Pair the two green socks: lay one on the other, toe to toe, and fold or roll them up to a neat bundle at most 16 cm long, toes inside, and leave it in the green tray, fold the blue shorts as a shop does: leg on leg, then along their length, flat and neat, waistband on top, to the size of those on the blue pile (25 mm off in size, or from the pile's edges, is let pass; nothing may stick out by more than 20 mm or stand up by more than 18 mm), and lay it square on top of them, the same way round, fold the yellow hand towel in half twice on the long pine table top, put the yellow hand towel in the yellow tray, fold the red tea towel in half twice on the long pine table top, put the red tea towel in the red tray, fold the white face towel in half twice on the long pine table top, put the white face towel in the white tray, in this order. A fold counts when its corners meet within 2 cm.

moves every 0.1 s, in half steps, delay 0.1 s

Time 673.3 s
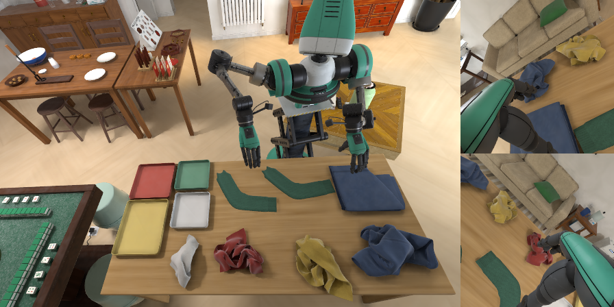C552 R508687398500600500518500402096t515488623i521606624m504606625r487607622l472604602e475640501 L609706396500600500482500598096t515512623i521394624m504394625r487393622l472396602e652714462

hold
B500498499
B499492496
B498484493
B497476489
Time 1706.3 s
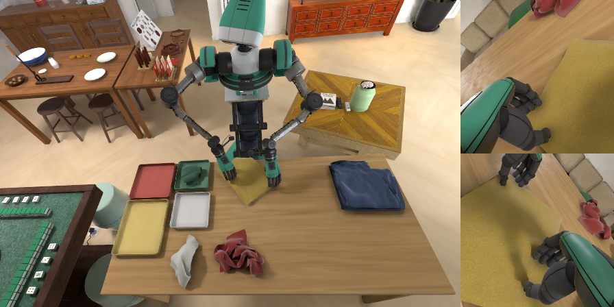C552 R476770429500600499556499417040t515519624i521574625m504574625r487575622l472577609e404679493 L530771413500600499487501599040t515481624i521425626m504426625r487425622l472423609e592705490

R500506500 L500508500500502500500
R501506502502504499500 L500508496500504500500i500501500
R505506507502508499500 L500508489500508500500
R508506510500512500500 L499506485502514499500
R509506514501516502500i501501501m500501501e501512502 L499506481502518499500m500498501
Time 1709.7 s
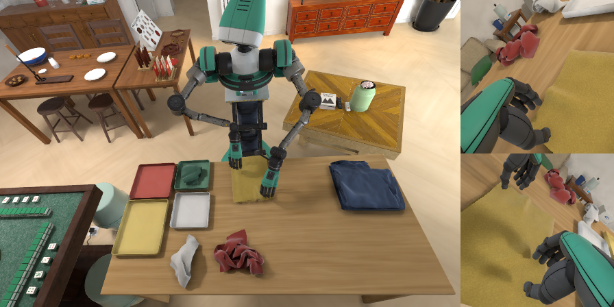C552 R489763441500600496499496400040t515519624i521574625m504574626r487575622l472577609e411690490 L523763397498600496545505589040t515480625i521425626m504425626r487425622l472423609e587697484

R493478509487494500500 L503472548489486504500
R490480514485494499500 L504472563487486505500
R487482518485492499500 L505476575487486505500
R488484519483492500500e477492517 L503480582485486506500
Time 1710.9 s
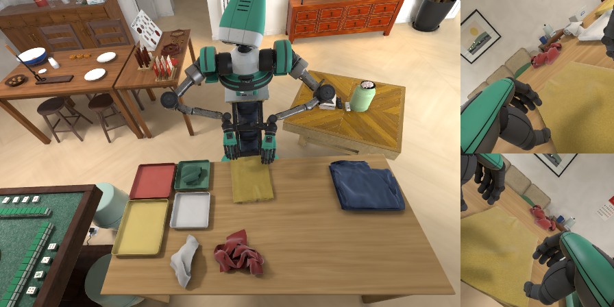C552 R484756451505591459512459409040t515519624i521575625m504574626r487575622l472577609e399691502 L526754440491591460519541589040t515480625i521425626m504426625r487425622l472423609e614706510

R490506529478496498500e492512518 L501516572478496504500e510518543
R492508529477496496500 L500518564478498504500e505516537
R493510528477498496500 L502518557477498502500
R495520532475498496500 L504528550477498502500
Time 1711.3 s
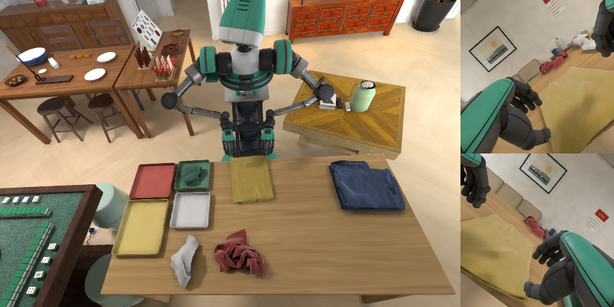C552 R482757457508583445513445418040t515519624i521575625m504574626r487575622l472577609e397694506 L526757454489583445516556581040t515480625i521425626m504426625r487425622l472423609e616710519

R497528533473500497500 L502536544475500503500
R499542532474500495500 L501546536474500503500
R500550528474500495500 L500550530476500505500
R501546519480500497500e530540500 L499546520480500503500
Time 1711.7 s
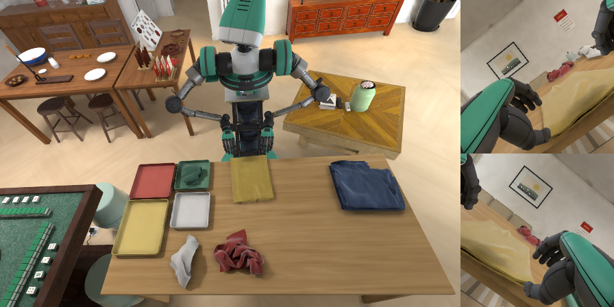C552 R481764463511571431511430430040t515519624i521575625m504574626r487575622l472577609e399702508 L526764462487571431513570570040t515480625i521425626m504426625r487425622l472423609e615715526

R502538510486500497500e528530494 L499538509485500501500
R503532501489500498500 L498534501490500502500
R501530497491500499500 L497530499493500503500
R502522495 L499522496494500500500
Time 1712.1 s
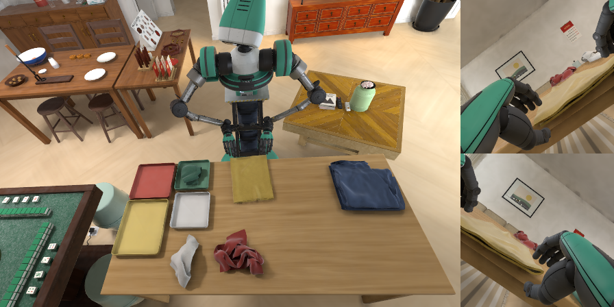C552 R482771464512563423510422438040t515519624i521575625m504574626r487575622l472577609e405709508 L526772464486563424512577562040t515480625i521425626m504426625r487425622l472423609e611720528

R502518495498500501500 L498516494496500500500
R500512496 L498512494
R500506496 L499506496
L499502498
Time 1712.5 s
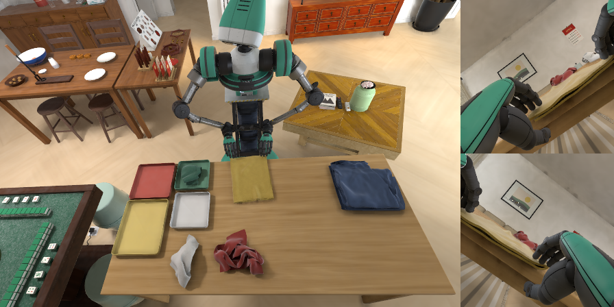C552 R482775463512561422510421440040t515519624i521575625m504574626r487575622l472577609e408712508 L525775463486561422512579560040t515480625i521425626m504426625r487425622l472423609e608722528

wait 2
R499498498 L501500497
R500498494 L500500494
R500500487 L500498489
R500500483 L501498485
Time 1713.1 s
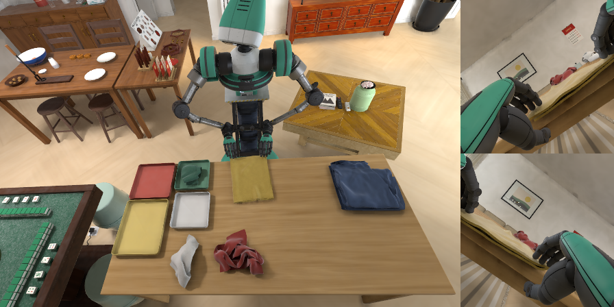C552 R482775463512561422510421439040t515519624i521575625m504574626r487575622l472577609e408712508 L525775462486561422512579560040t515480625i521425626m504426625r487425622l472423609e608723527

R499498481 L502500482
R499498479 L499500481e497496486
R499498481 L499498481
R500498483 L500498483
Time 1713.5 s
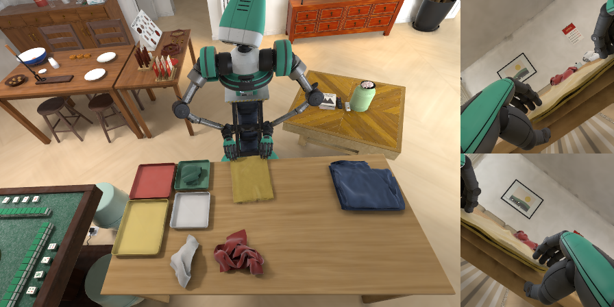C552 R482775459512561422510421439040t515519624i521575625m504574626r487575622l472577609e408711507 L525775459486561422512579560040t515480625i521425626m504426625r487425622l472423609e608722526

R499498485 L499500485
R498498488 L500498487
R499496492 L500496489
R500494494 L498494490
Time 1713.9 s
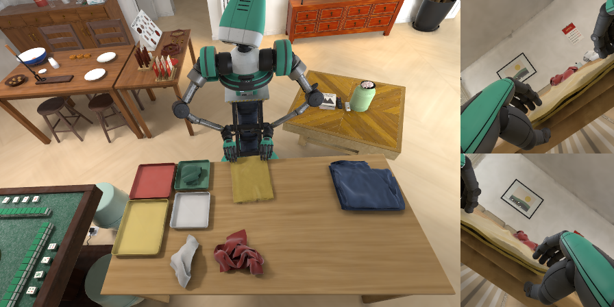C552 R482774455512561422510421439040t515519624i521575625m504574626r487575622l472577609e408710506 L525775455486561422512579560040t515480625i521425626m504426625r487425622l472423609e607722524

R500490496 L500490494
R501488497 L499488496
R501490497 L499490498
R500492500
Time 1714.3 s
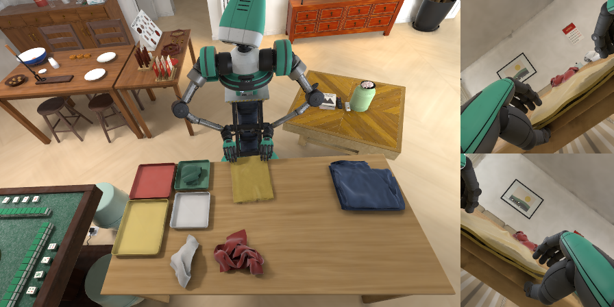C552 R482773454512562422510421439040t515519624i521575625m504574626r487575622l472577609e407709506 L525773454486561422512579560040t515480625i521425626m504426625r487425622l472423609e607721524

L502498499
hold
L500498500
hold
R500500500
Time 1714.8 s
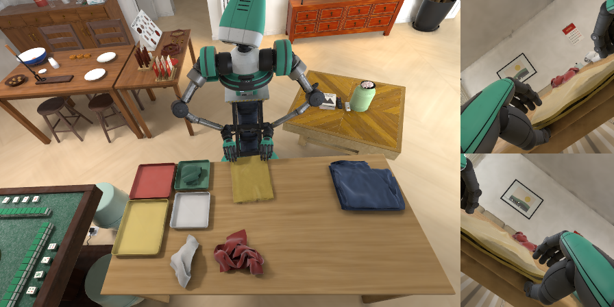C552 R482772454512561422510421439040t515519624i521575625m504574626r487575622l472577609e407709506 L525772453486561422512579560040t515480625i521425626m504426625r487425622l472423609e608721523

Re504498494
hold
hold
Rt500504500i500496500m500494499r500495500l500496500 Lt500494500i500506500m500505500r500506500l500505500
hold
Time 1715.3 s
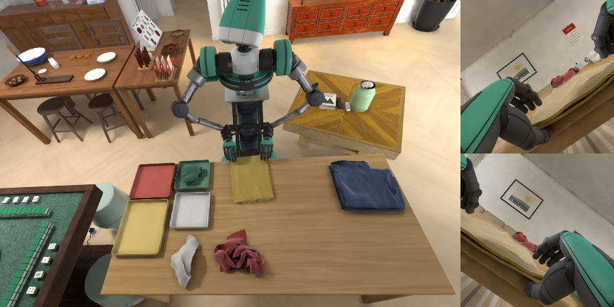C552 R482772454512561422510421439040t515519624i521575625m504574626r487575622l472577609e407709505 L525772453486561422512579560040t515480625i521425626m504426625r487425622l472423609e608721523

Rt500504500i500496500m500494499r500495500l500496500 Li500506500m500505500r500506500l500505500
Rt500504500i500496500m500495500r500495500l500495500 Lt500495500i500506500m500505500r500506500l500505500
Ri500496500m500496500r500495500l500495500 Lt500500499i500506500m500505500r500506500l500505500
Rt500503500i500496500m500496500r500495500l500495500 Li500506500m500505500r500506500l500505500
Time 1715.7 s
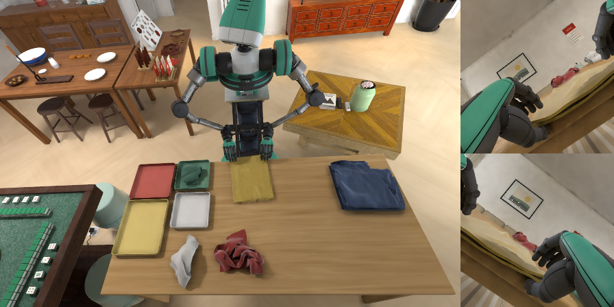C552 R482772454512561422510421439030t515523624i521570625m504567625r487569622l472572609e407709505 L525772454486561422512579560029t515475625i521432626m504432625r487432622l472429609e608721523

Rt500504500i500496500m500495500r500495500l500495500 Lt500501500i500506500m500505500r500506500l500505500
Rt500504500i500496500r500495500l500494500 Li500506500m500505500r500506500l500505500
Rt500499500i500496500m500496500r500495500l500494500 Lt500501500i500506500m500505500r500506500l500506500
Ri500496500m500495500r500495500l501494500 Li500506500m500505500r500506499l500506500
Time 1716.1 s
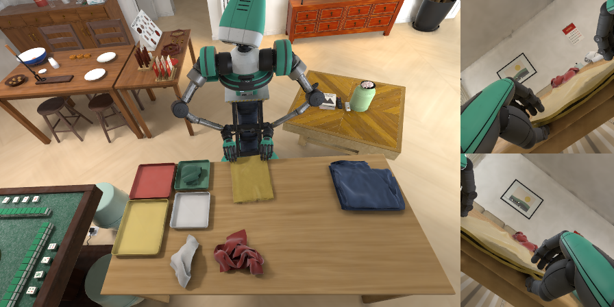C552 R482772454512561422510421439022t515526624i521565625m504562625r487563622l472565609e407709505 L525772453486561422512579560022t515476625i521440626m504438625r487440622l472435609e608721523

Ri500496500r500495500l501494500 Li500507500m500505500r500506499l500506500
Ri500496500m500495500r500495500l500494500 Li500507499m500505500r500506500l501506500
Ri500496500m500495500r500495500l500494500 Li500508498m500505500r500505500l501506500
R498498501i500496500m500495500r500494500l500494500 L501498502i500507498m500505500r500505500l500506500
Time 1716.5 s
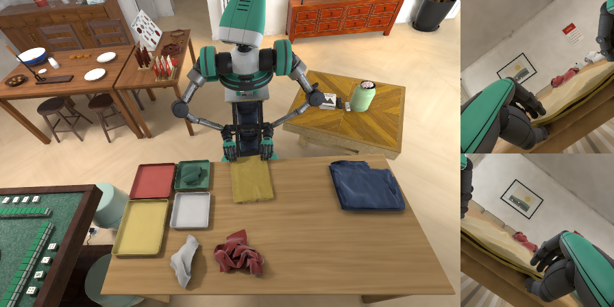C552 R482772454512561422510421439019t515525624i521560625m504557625r487557622l473558610e407709505 L525772453486561422512579560017t515477624i521447626m504444625r487447621l472443609e608721523

R498496501i500496500m500495500r500494500l500494500 Lm500505500r500505500l500506500
R500494500i500496500m500495500r500494500l500495500 L501498504m500505500l500505500
R500494500i500496500m500495500r500495500 Lt500497500i499502499
Ri500495500m500495499 L501498502t501488498i499505498m500502498
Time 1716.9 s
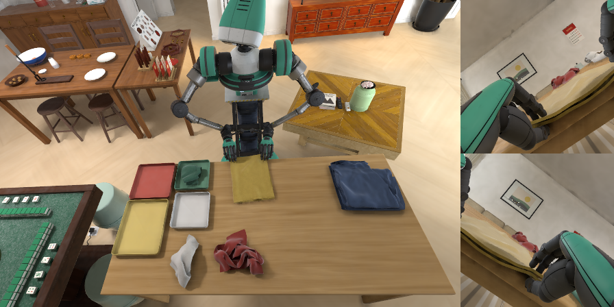C552 R482771454512561422510421439014t515525624i521556625m504551626r487550622l472551610e407708506 L525772454486561422512579560012t515477624i522450625m504449626r487452622l472450610e608721524

R501496502i500495500 L499496503t501479495i498510496m500505497
R501494502i500495499 L500496504t502475492i498514494m501507496
Rt500504500i500496499m500499500 Lt501483495i499511495m501505498
R498496501t501514498i499496498m500497499 L501498502t502482495i498512495m501506498
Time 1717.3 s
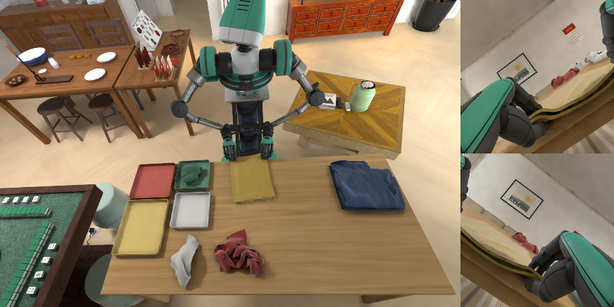C552 R482770454512561422510421439009t515524624i521550625m504547625r487547622l472549610e406708506 L525771454486561422512579560003t515470623i521452625m504451625r487453622l472451609e608721524

Rt501522495i499493497m501495498 L501498502t501480494m500507497
R500498500t502526492i499490496m501493497 Lt502479494i498513495
Rt502522493i499491496m501494496 Lt503478493i501513494m500508496
R502498499t502517495i499493497m500495497 Lt503477492
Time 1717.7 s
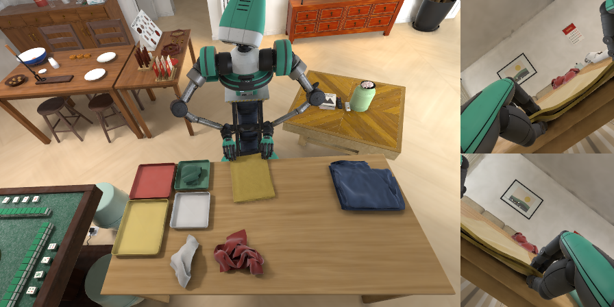C552 R481770455512562422510421439002t515531624i521548625m504547626r487547622l472549610e406708506 L525771455486561422512579560003t514469624i517452625m504451626r487453622l472451609e609721524

Rt502518495i499492497
Rm501494497
Rt502519494i499491496
Rt502520494i498490496
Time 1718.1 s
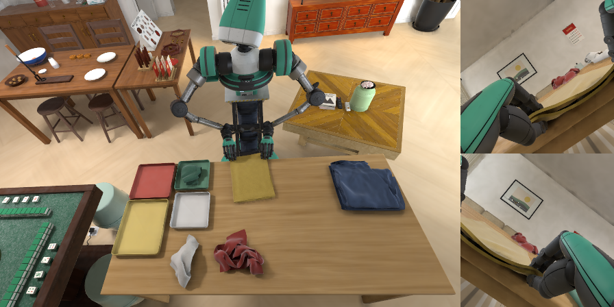C552 R482769454512561422510421439002t515531624i521548625m504548626r487547622l472549610e406708506 L525771455486561422512579560002t515468624i522452625m503451626r487453622l472451609e609721524

Rt502521493m500493496
hold
Rt502521493i500489495
Rm501493496
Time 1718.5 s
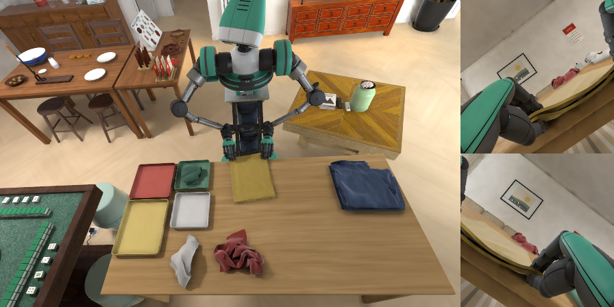C552 R482769454512561422510421439001t514532625i519548625m504548626r487547622l472549610e406708506 L525771455486561422512579560002t515468624i522452625m503451626r487453622l472451609e609721524

Rt503522492
Rt503523492i500488495
R500498500m501492496 L500496500
R499494498 L499494498502500499500
R500490494502500499500t501524491 L500490496504500500500
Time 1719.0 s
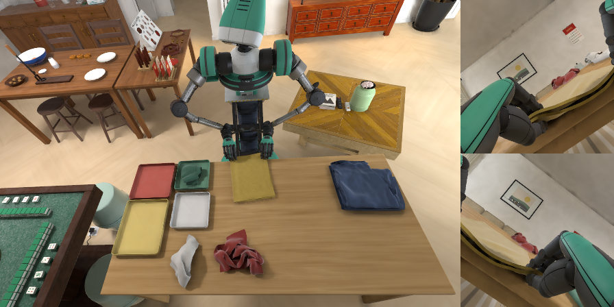C552 R482769454512561422510421439000t517532625i525546624m503549626r487547622l472549610e406708506 L525770455486561422512579560002t515468624i522452625m503451626r487453622l472451609e609721524

R501488491504502500500t501525491 L500486494504500500500
R501484491507502502500 L500482489506498498500
R500480489507502502500 L501480487506498498500
R500478487509502501500 L500478487508498499500
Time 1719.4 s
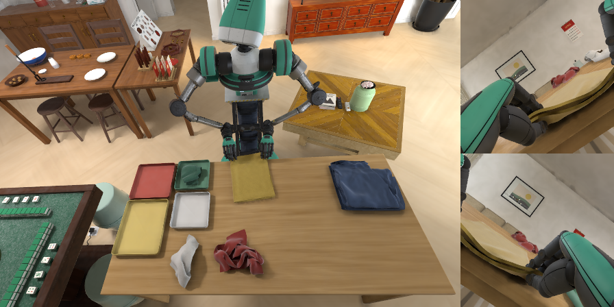C552 R482767453511564424510424436000t517532625i525546624m503548626r487547622l472549610e405706505 L525767453487564425512576563002t515468624i522452625m503451626r487453622l472451609e610719524

R500476487509502501500 L500476489508498499500
R500476487507502502500 L500476489508498499500
R500478487507502502500e495482491 L500476487506498500500
R502482489506502500500 L500478489506498498500
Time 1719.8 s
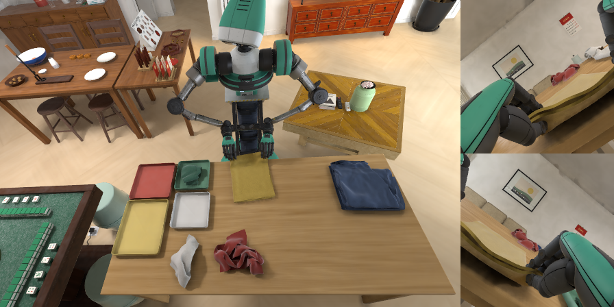C552 R482762450509569428509427432000t517532625i525546624m503548626r487547622l472549610e402702505 L525763451488569428511573568002t515468624i522452625m503451626r487453622l472451609e611717523

R503484490504500500500 L499484492506498498500
R500488496504500500500 L498488494
R499492496 L499492496502500499500
hold
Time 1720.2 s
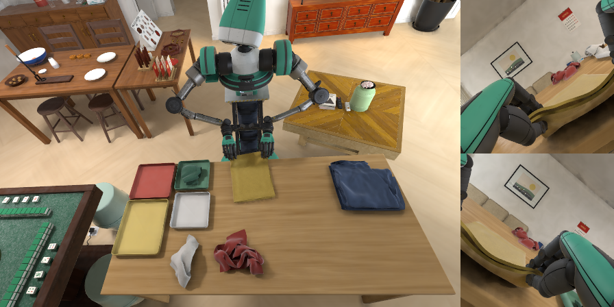C552 R482759449509572431509430429000t517532625i525546624m503548626r487547622l472549610e401700504 L525760449490571431511570570002t515469624i522452625m503451626r487453622l472451609e612717522

L502498499
R500498500
hold
hold
R499498498 L499496498
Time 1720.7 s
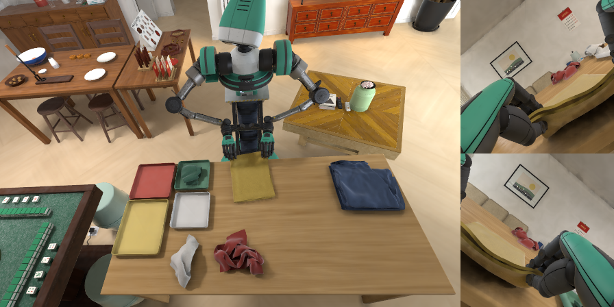C552 R482759448509571431509430429000t517532625i525546624m503548626r487547622l472549610e401699504 L525760449490571431511570571002t515469624i522452625m503451626r487453622l472451609e612716521

R500494494503500501500 L499494496503500501500
R502488489504500500500 L501488491504500500500e502492489
R502482482504500500500 L501484487506498498500e503488486
R502476476507500502500 L502478482507498497500
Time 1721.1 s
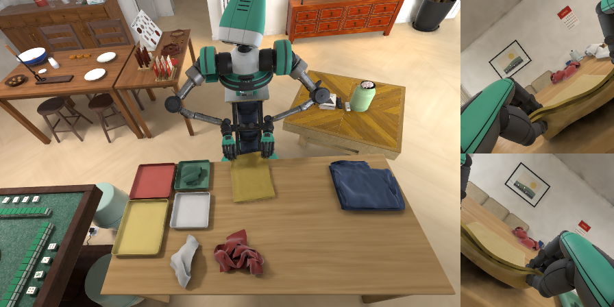C552 R482757447509573432509432428000t517532625i525546624m503548626r487547622l472549610e401698504 L525758447490573432511569572002t515469624i522452625m503451626r487453622l472451609e612715520

R502472471509498501500 L500474478510498498500
R501474470511498502500 L502476476513498500500
R501476468513498501500 L503476473513498500500
R502476465513498501500 L503478473512498498500
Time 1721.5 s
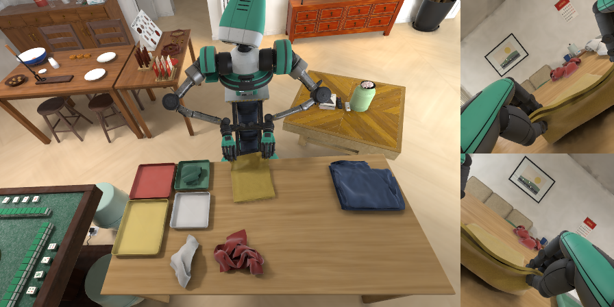C552 R482752441508578438511437423000t517532625i525546624m503548626r487547622l472549610e399694503 L526753443491578438511563577002t515469624i522452625m503451626r487453622l472451609e613713517

R501480463513500501500e501472485 L504480471512498498500
R501482463514500503500 L503482469515496499500
R503484463516498503500 L504484466516496498500
R504484460518498502500 L504486466516496498500
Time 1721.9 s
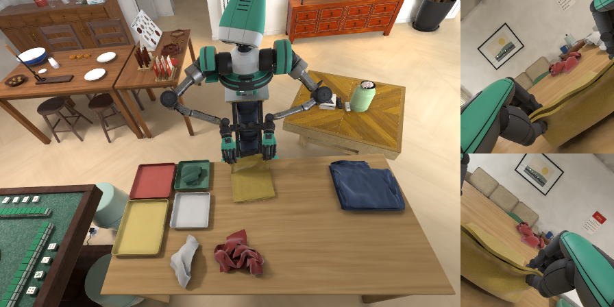C552 R482748433507584446512446417000t517532625i525545624m503548626r487547622l472549610e399688500 L527750437494584446509554583002t515469624i522452625m503451626r487453622l472451609e612711513

R504486458518498504500 L502486465518496497500
R504486458518498504500 L502488465521496499500
R504488458518498504500 L503490463521496499500e487484466
R504490458518500504500 L503492463519496499500e488484468
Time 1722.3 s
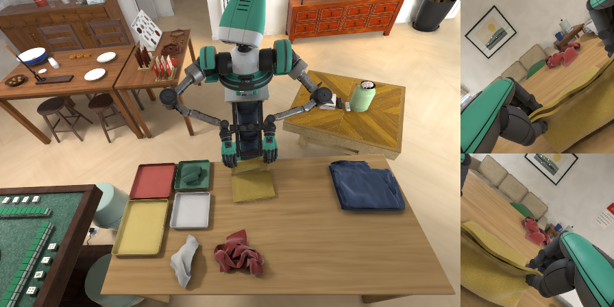C552 R483746425506591458514458411000t517532625i525545624m503548626r487547622l472549610e401684497 L527748430496591458508542590002t515469624i522453625m503452626r487453622l472451609e610709508

R502494461518500504500 L504496464518496497500e485488471
R503502463518500504500 L504502466516496498500e482492475
R502508465518500502500 L504506466517496500500
R502514465518500502500e528484477 L503512467517496500500
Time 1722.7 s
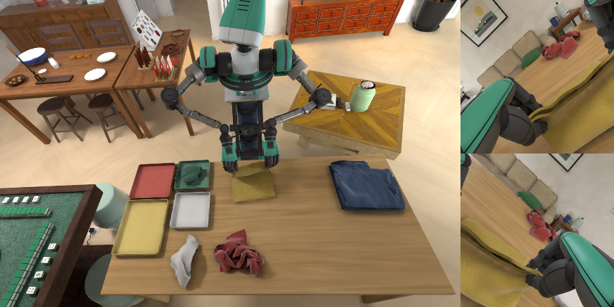C552 R484746417504596471515471406000t517531625i525545624m503548626r487547622l472549610e405679492 L528748422499596470505530595002t515469624i522453625m503452626r487453622l472451609e606706501

R504516464516500503500e531484475 L503514467517496500500
R504520466517500504500 L501518470517496500500
R504522471516500503500 L502520471516496498500
R503520473514500503500 L504520475515498499500
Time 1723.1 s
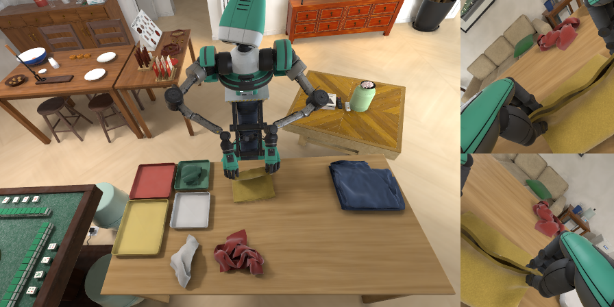C552 R485750410502599484516483403000t517531625i525545624m503548626r487547622l472549610e412677487 L528752416499599483502517599002t515469624i522453625m503452625r487453622l472451609e602705497

R501518474514500503500 L504518475513498500500
R502518476513500501500 L502516478513498500500
R500518478511500502500 L502516478513498500500
R500518478511500502500 L500516478513496500500
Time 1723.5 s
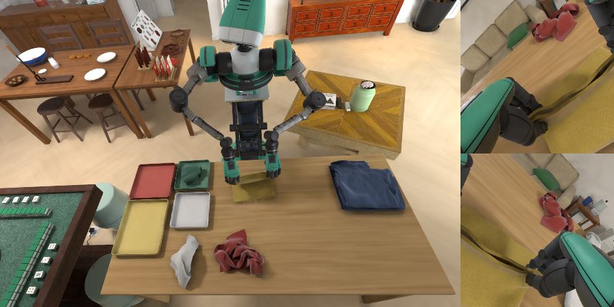C552 R485755405501600494516494401000t517531625i525545624m503548626r487547622l472549610e418677483 L529756411500600493501507600002t515469624i522453624m503452625r487453622l472451609e597705493

R501518480511500502500 L501516480511496500500
R501520480510500503500 L502518482511498500500
R502520482510500503500 L503518484511498500500t503476492
R500518483509500501500 L503518484509498501500
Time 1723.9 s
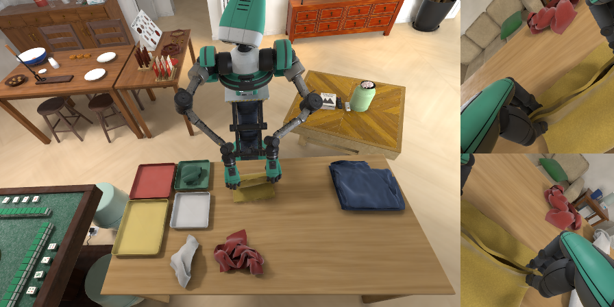C552 R485759401499600502516502401000t517531625i525545624m503548626r487547622l472549610e424678480 L529760407500600502499498600002t515469624i522453624m503452625r487453622l472451609e592705490

R501516485509500501500 L501516487509500501500
R501516487507500502500 L500514489506500500500
R501514491505500502500 L499512492506500500500
R500510494503500501500 L500510496
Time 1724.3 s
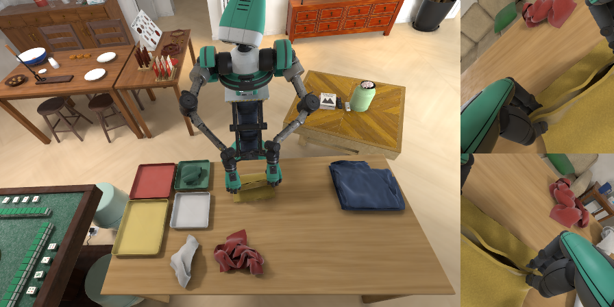C552 R485763398498600508516509402000t517531625i525545624m503547626r487547622l472549610e430681479 L529763405500600508499492600002t515469624i522453624m503452625r487453622l472451609e588705488

R501506497502500499500 L501506497
hold
hold
hold
hold
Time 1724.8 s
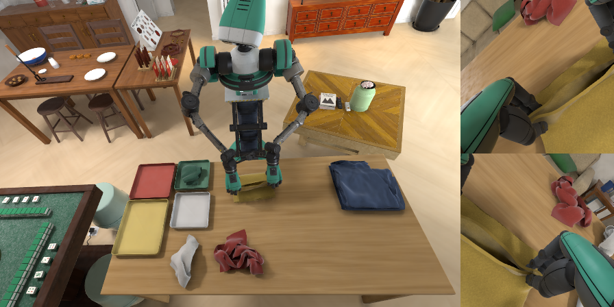C552 R486764397498600510516510402000t517531625i525545624m503547626r487547622l472549610e432682478 L529764404500600509498491600002t515469624i522453624m503452625r487453622l472451609e586705487

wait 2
R499500498 L500500500
L499500498502498499500
R500500496503500501500 L499500496
R500500494 L500498494503500501500
R502500493503500501500 L500500494
